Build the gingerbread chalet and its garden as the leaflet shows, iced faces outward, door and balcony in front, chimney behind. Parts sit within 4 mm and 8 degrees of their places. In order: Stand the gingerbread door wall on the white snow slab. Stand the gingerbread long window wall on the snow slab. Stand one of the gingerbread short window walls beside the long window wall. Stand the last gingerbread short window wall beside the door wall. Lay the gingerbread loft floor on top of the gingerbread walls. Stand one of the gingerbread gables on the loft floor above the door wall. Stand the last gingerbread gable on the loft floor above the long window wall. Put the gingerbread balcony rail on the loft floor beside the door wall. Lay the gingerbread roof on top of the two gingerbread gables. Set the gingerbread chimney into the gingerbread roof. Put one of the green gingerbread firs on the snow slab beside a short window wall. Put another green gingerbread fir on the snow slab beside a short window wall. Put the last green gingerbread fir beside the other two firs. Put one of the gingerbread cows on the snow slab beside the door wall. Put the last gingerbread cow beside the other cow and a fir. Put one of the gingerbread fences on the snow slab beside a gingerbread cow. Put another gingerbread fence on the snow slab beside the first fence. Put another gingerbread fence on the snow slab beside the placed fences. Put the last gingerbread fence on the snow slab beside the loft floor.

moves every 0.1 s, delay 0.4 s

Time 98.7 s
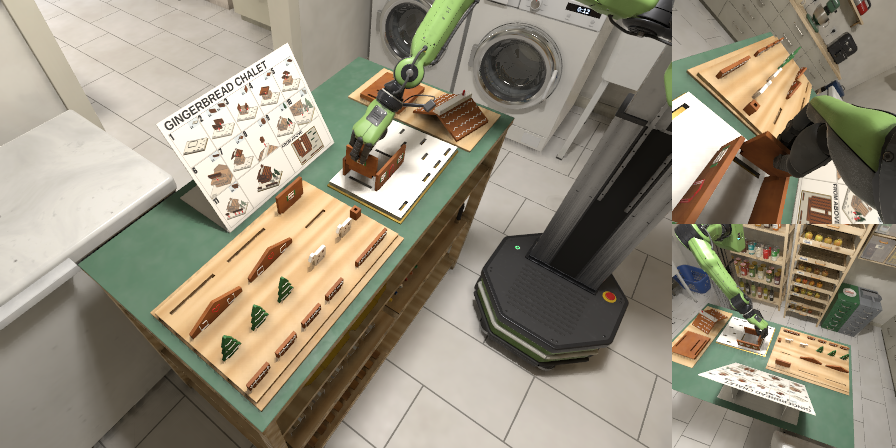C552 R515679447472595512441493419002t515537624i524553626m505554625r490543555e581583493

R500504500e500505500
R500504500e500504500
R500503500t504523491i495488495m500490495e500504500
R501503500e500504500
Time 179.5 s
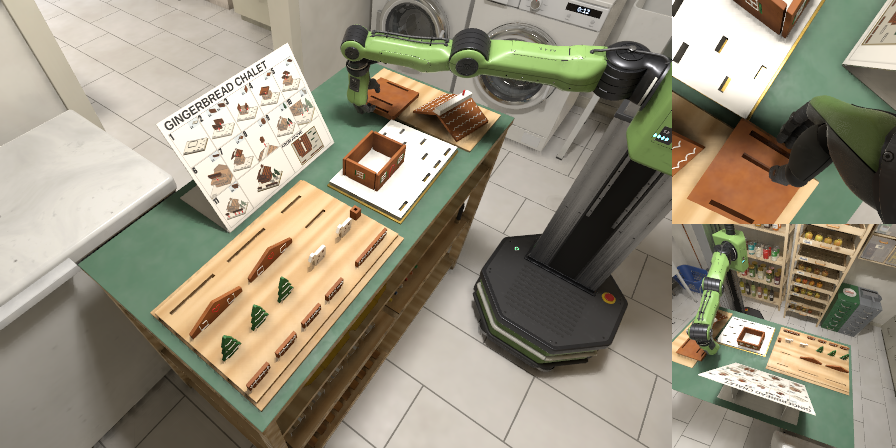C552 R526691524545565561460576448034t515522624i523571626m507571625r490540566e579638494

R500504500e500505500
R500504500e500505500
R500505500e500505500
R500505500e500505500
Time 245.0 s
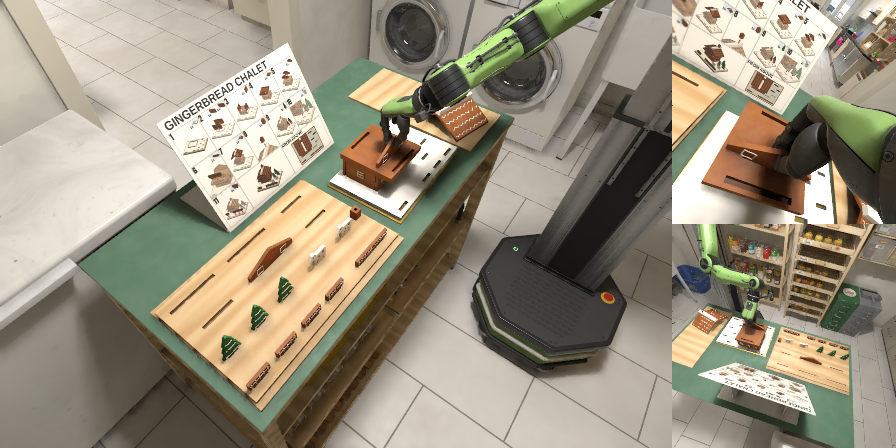C552 R530671455498600502428497569003t516534624i525551626m507554625r490543556e607625490

hold
R500500500
hold
hold
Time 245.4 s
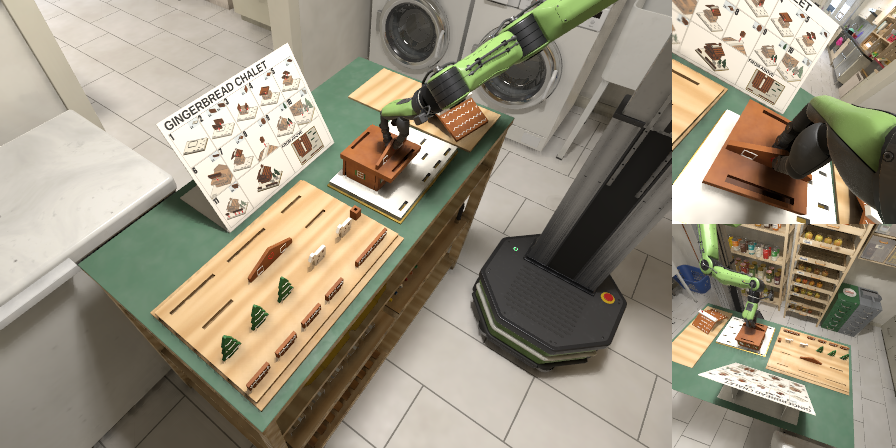C552 R530672455498600502428497569003t516534624i525551626m507554625r490543556e606627490

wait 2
Rt503511497i497493498
Rt502505499i499497499m500498499
Rt500499500i501500500m500501500
Rt500498500i501502500m500502500
Rt500498500i500504500m500503500
Rt500497500i501507501m500504500
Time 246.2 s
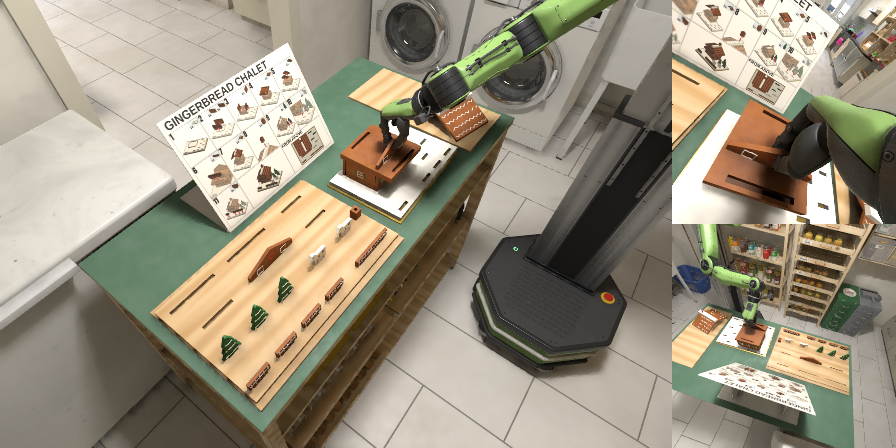C552 R530672455498600502428497569003t516534624i525552626m507554625r490543556e606626490

Rt500492499i500516499m500510500r500499503
Rt500483499i500527497m500517500r500499505
Rt500489500i500519498r500499505
Rt500496500i499510499r500499505
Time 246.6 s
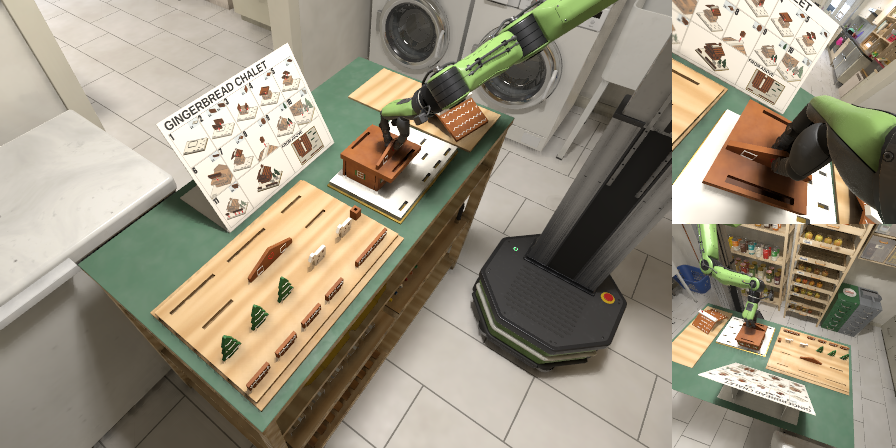C552 R530672455498600502428497569007t515531625i524551626m507556625r490543556e606626490

Ri499501501r500499504
Rm499501500r500499504
Ri500499500m499500500
Ri500499500
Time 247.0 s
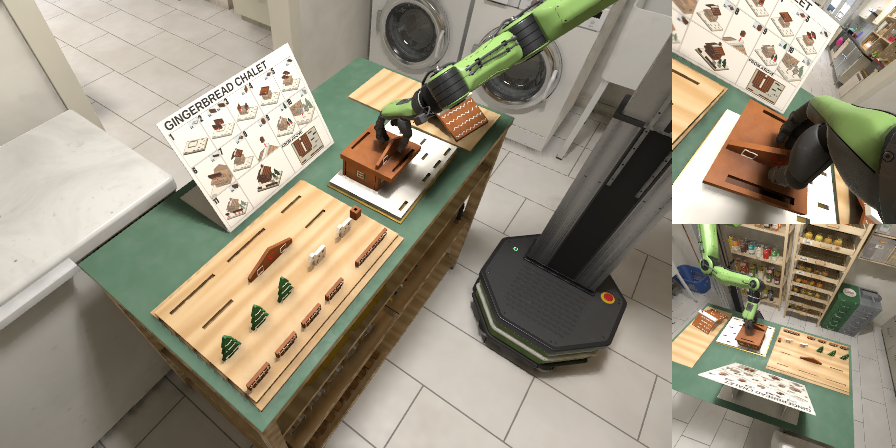C552 R530673455498600502428497569040t515518624i524574624m507572625r490542561e606627490

hold
hold
R500499500
R500493500e500493500
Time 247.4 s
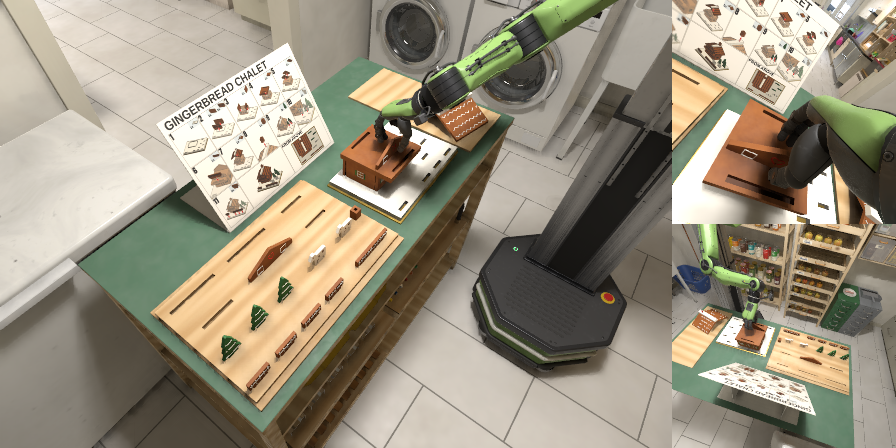C552 R530673455498600502428497569039t515520624i524574625m506574625r490541566e606627490

R500484500e500484500
R500477500e500478500
R501476500e500477500
R501477500e500478500
R500483500e501482500
hold
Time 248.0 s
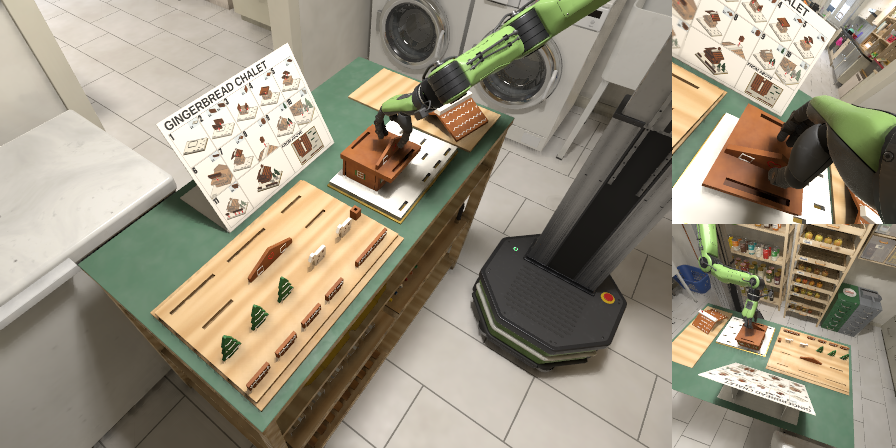C552 R530668455498600502428497569039t515520624i524574625m506574625r490541566e606623490

R500499500
hold
hold
hold
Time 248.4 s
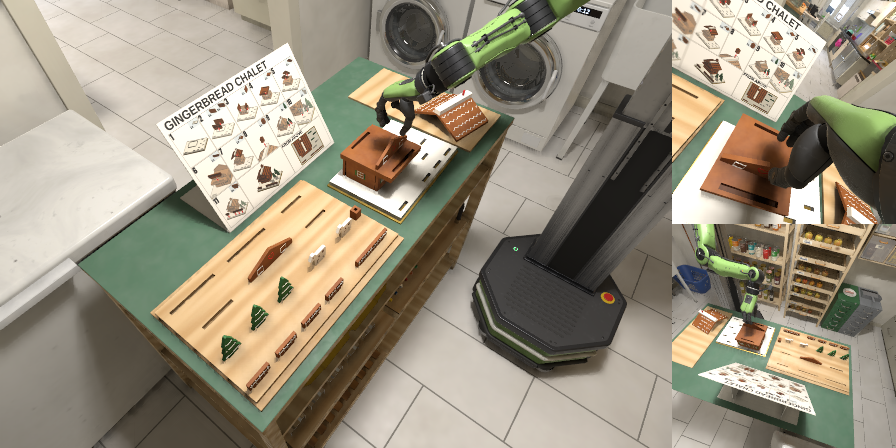C552 R530659455498600502428497569039t515520624i524574625m506574625r490541566e606614490

R496500503500493504500
R493500506500487508500
R493500507500484509500
R494500506500483508500
R495500505501483507500
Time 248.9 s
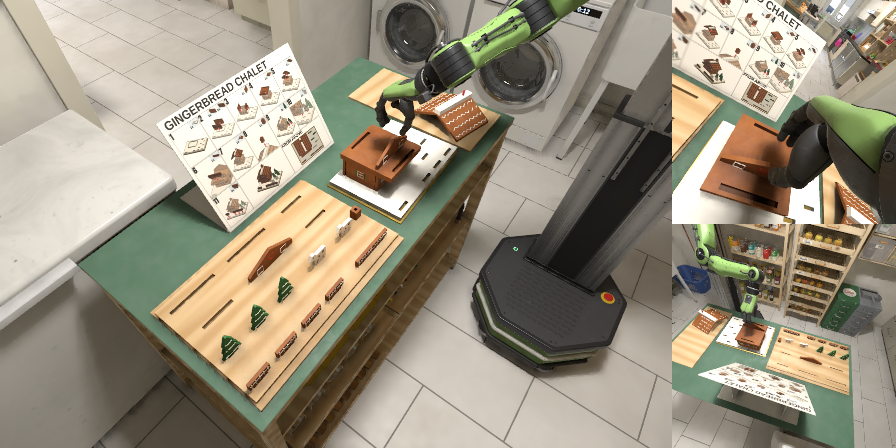C552 R530660455498600502428497569039t515520624i524574625m506574625r490541566e606614490

R496499505501483507500
R497499505501483507500
R498499505502483506500
R498499505502483505500
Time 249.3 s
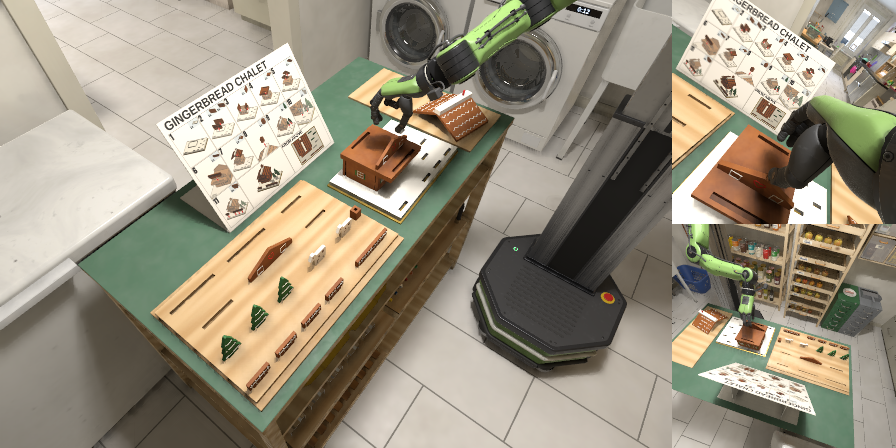C552 R527660457486599501416487552039t515520624i524574625m506574625r490541566e609612500

R498498505502483505500
R499498505503482505500
R500497504503482504500
R500497504503483503500
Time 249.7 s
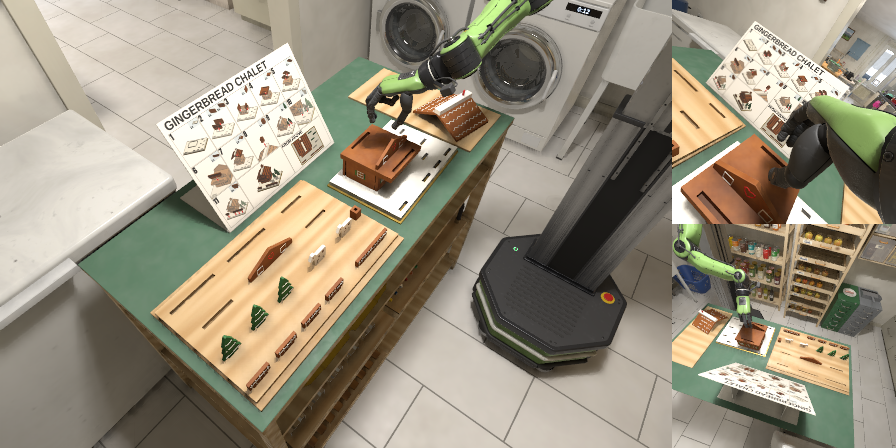C552 R526659459476597499407478529039t515520624i524574625m506574625r490541566e610607511

R500497504503483503500
R501497504504482503500
R501496504504482502500
R501496504504483502500
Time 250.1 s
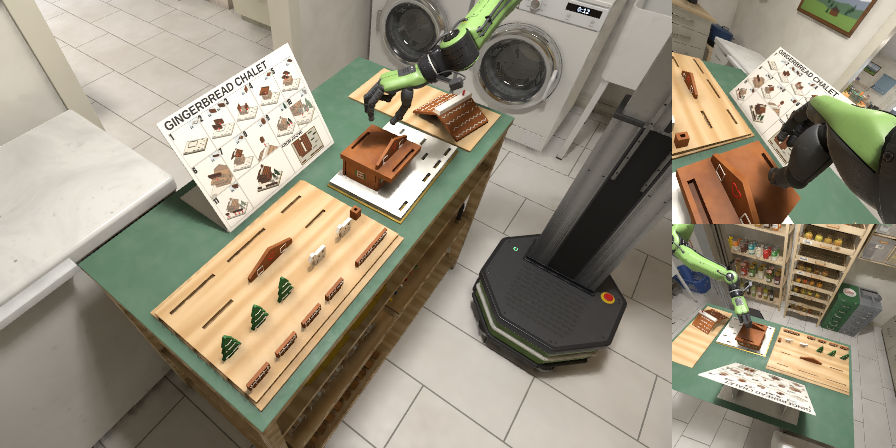C552 R526658461470595495405470503039t515520624i524574625m506574625r490541566e610599520

R501496504505483502500
R502495503505482501500
R502494503504482501500
R501494503505482501500
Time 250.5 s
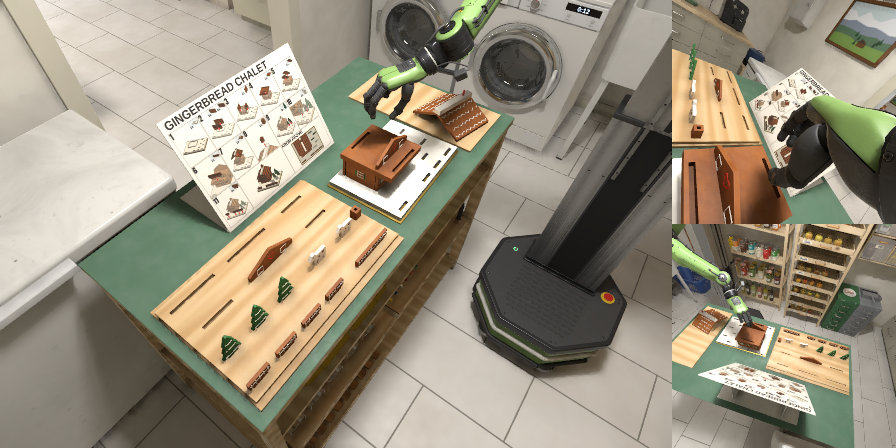C552 R526657463468594493409467476039t515520624i524574625m506574625r490541566e607590526

R501494503505483501500
R501493503505483500500
R502492503505483500500
R502492503505482500500
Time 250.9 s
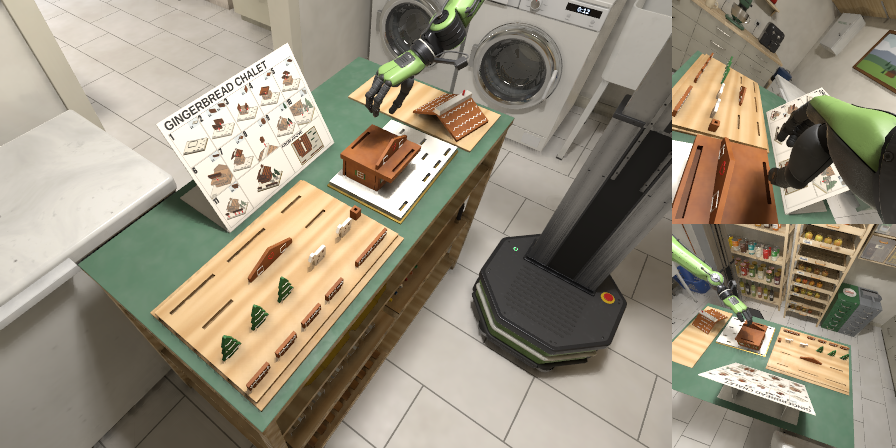C552 R527655464468594491419468451039t515520624i524574625m506574625r490541566e604580528

R502492503505482500500
R501491503505483500500
R501490502505483500500
R502490502505482501500
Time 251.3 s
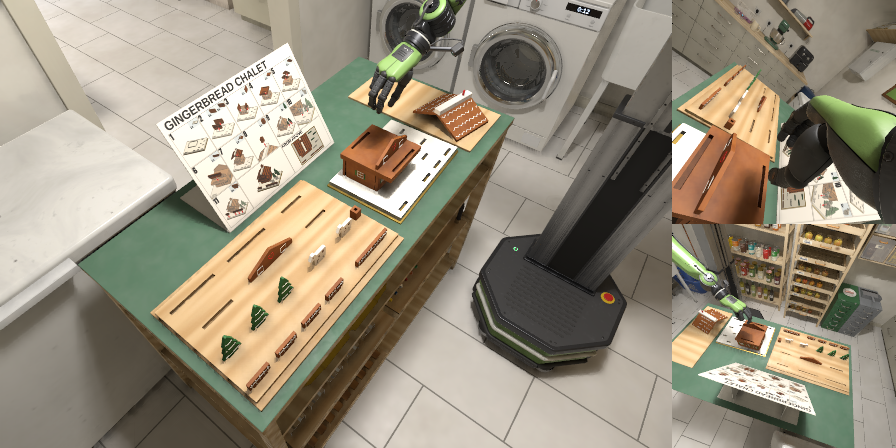C552 R528652466470595490435472429039t515520624i524574625m506574625r490541566e599571528

R502490503505482501500
R502489503505483500500
R502488502505483500500
R501488503505482500500
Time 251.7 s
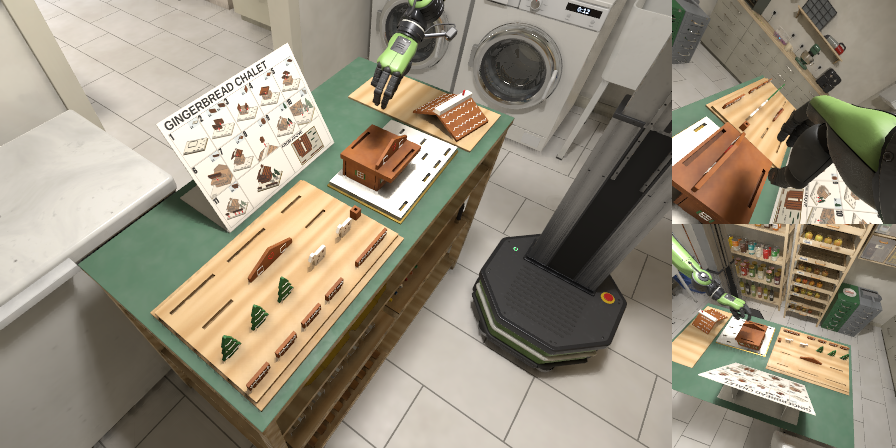C552 R529649467472595489456477413039t515520624i524574625m506574625r490541566e595562525

R501487503505482501500
R502487503505483501500
R502486503504483501500
R502486503504482501500
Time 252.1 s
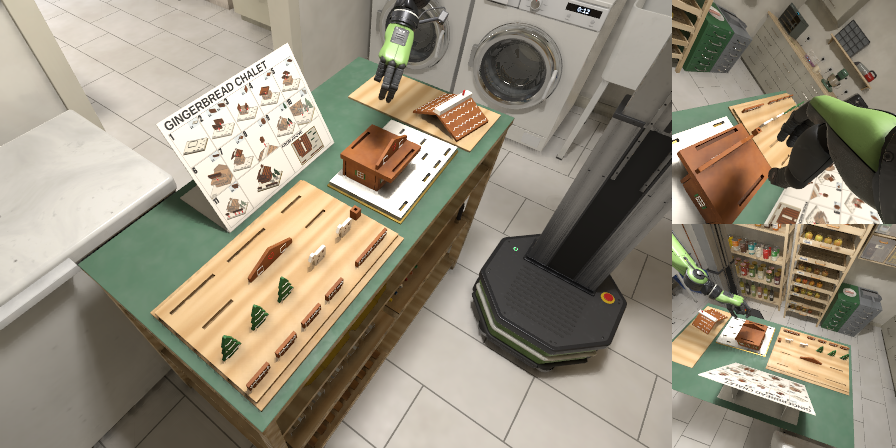C552 R530644469474596489481484403039t515520624i524574625m506574625r490541566e590555521

R502485502503482501500
R502485502503482501500
R501485503503482501500
R501484503502482501500
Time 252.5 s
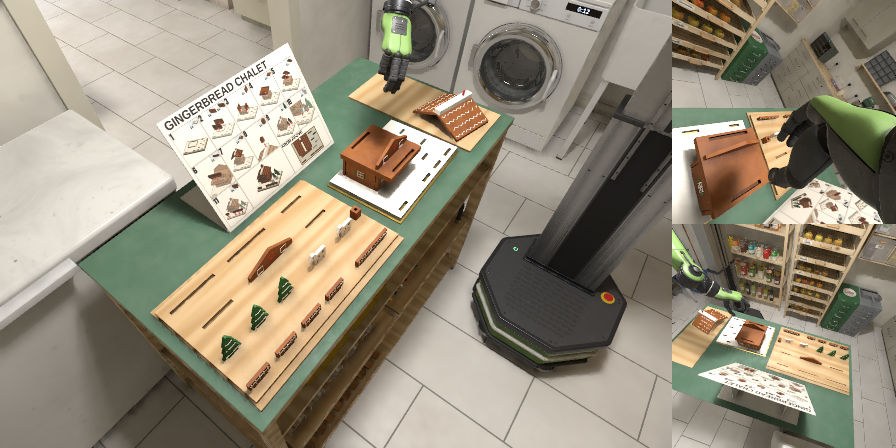C552 R530639471476596489507490401039t515520624i524574625m506574625r490541566e587549516

R501483503502482501500
R501483503502482501500
R501483503501482502500
R501483503500482502500
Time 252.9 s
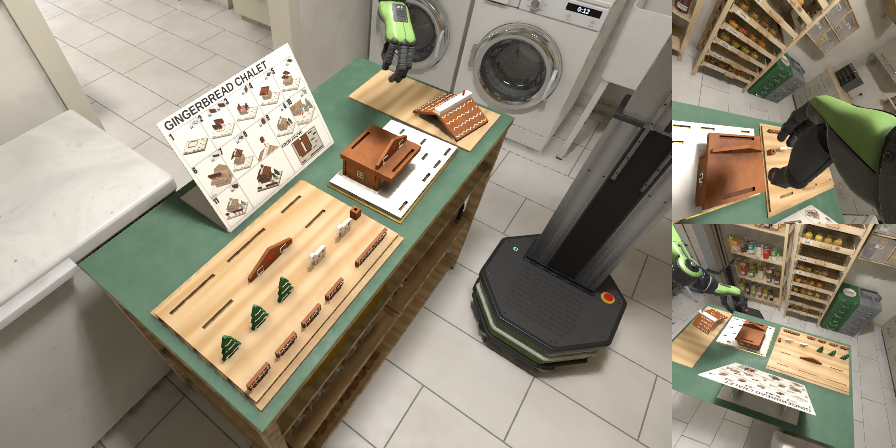C552 R531633472477596486534495406039t515520624i524574625m506574625r490541566e584545510

R501482503500482501500
R502480503499482501500
R501481503499483501500
R501488501500489501500
